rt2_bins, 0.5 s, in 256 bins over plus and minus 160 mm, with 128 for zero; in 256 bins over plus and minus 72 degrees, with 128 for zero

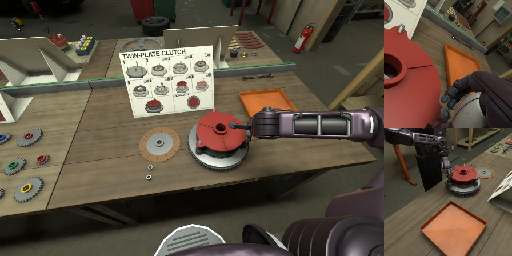R 401 -298 976, 0 1 -100, 81 -59 -1, 29, tips 13 18 105, 20 60 106, 6 60 105, -8 34 55, -17 33 50. Base. Head -13 52. Camera 124 -20 1448, 60 -14 -79, -23 -97 0

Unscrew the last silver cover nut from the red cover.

0 128 127 128 128 128 103 164 128 128 128 128 128 128 128 128 128 128 128 128 128 128 128 128 128 128 128 128
